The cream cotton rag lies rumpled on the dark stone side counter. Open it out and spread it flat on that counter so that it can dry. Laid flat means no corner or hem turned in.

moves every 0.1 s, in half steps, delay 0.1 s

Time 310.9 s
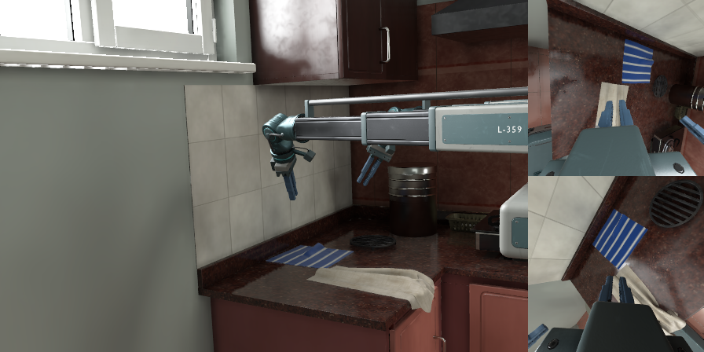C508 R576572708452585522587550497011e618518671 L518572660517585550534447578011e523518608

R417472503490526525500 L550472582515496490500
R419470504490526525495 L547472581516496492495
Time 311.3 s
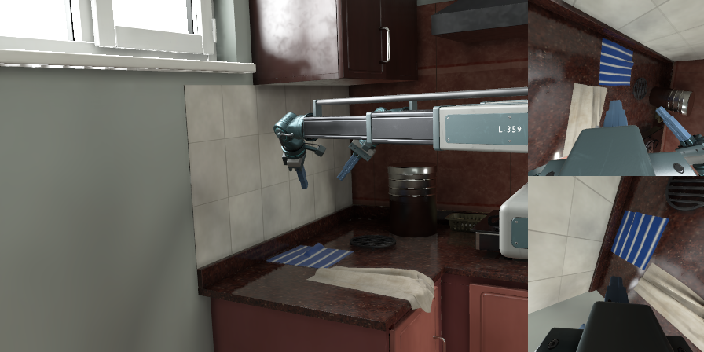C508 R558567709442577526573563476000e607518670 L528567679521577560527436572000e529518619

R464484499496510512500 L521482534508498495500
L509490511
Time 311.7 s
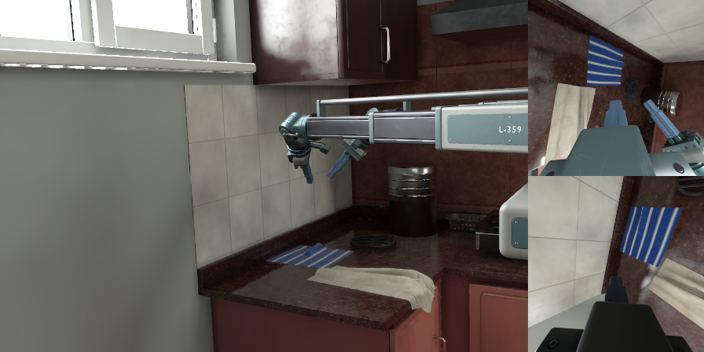C508 R552565710439574528567567469000e602518670 L532565685522574564524432570000e532518624

hold
hold
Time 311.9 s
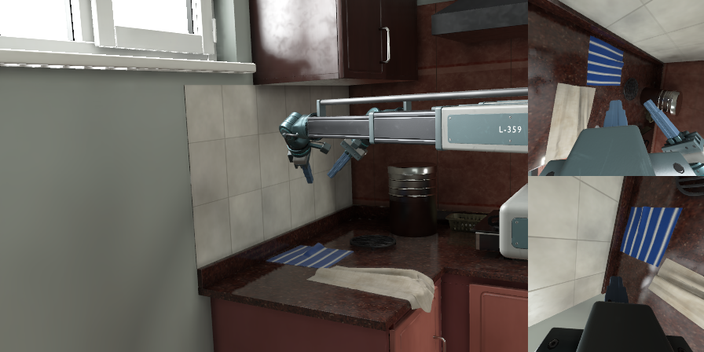C508 R552565710438574528567568470000e603518670 L532565685522574564524432570000e533518624

L501496497
R501500497 L501500497
R501508497e497512499 L501508497e499512503
R501518497e497522499 L501518497e498522501
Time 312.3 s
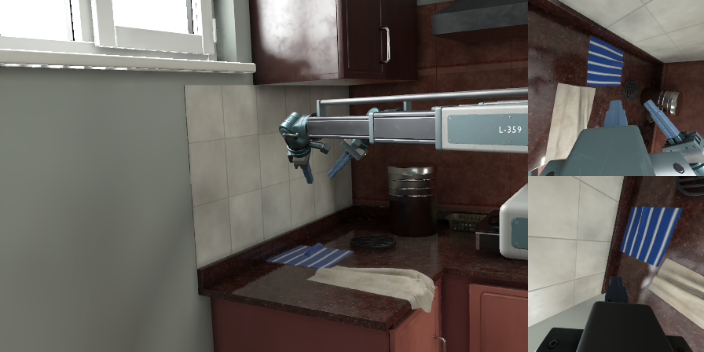C508 R552565710438574528567568470000e603519670 L532565685522574564524432570000e532519624

R501526497e497530499 L501526497e498530501
R500534496e497538499 L501534497e498538501
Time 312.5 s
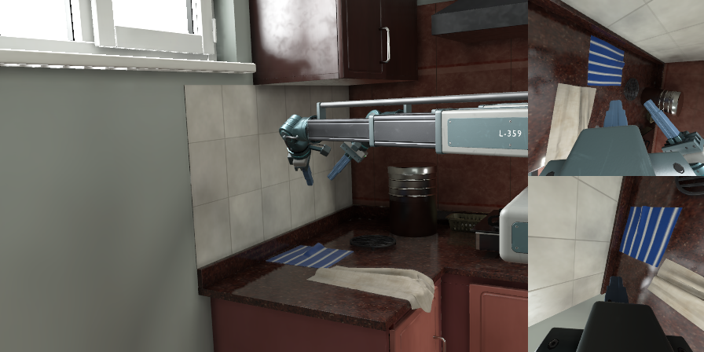C508 R552568710438574528567568470000e603521670 L532568685522574564524432570000e532521624

R500540496e496542500 L501540497e499542503
R501548497e495544503 L501548497e500544504
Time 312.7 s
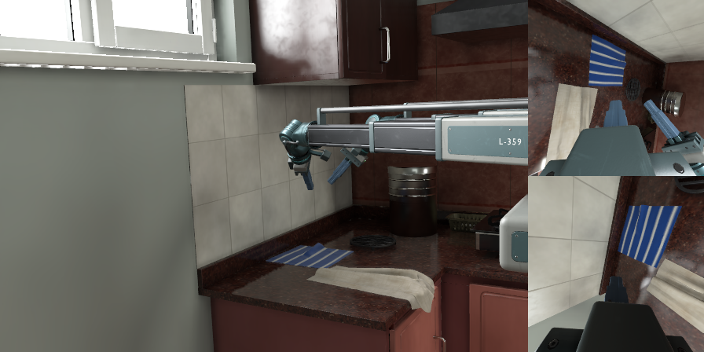C508 R552572710438574528567568470000e603525670 L532572685522574564524432570000e532525624

R501554497e492544505 L501554497e501544509
R501552497e493544504 L501552497e502544506
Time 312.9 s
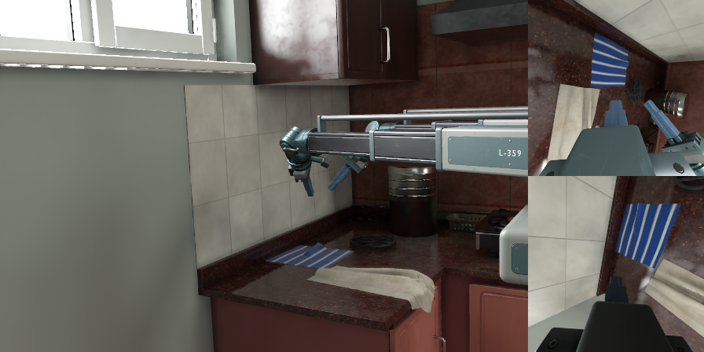C508 R552577710439574528568567470000e602530670 L532577685522574563524433570000e533530624

R501546497e497544502 L501546497e499544503
R501546497e498544501 L500546496e499544503
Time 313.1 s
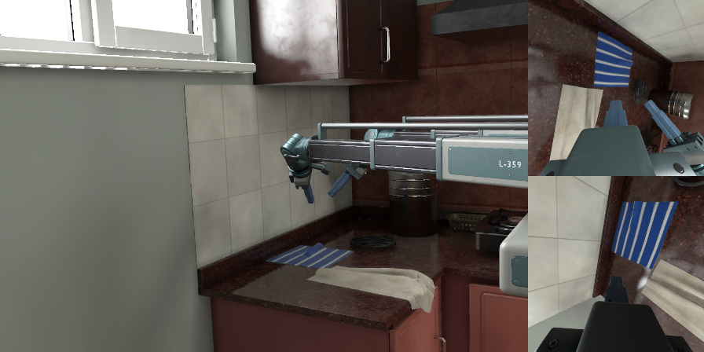C508 R552583710440575527569566469000e602535670 L532583685522575562525434571000e533535625

R501546497e498544501 L500546496e498544501
R501546497e498544501 L501546497e499544503
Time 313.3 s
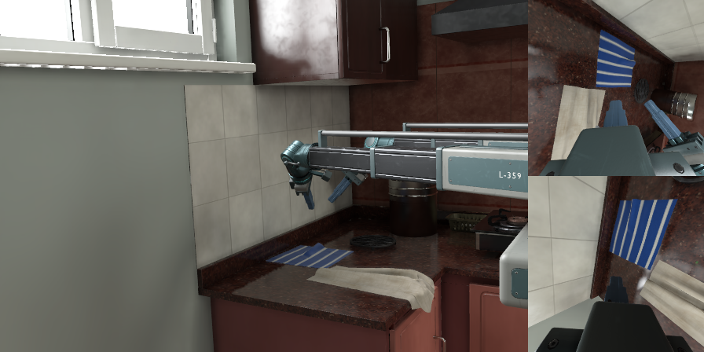C508 R552587710440575527568566469000e602540670 L532587685522575562525434571000e533540625

R501546497e498544501 L501546497e499544503
R501546497e498544501 L501546497e499544503
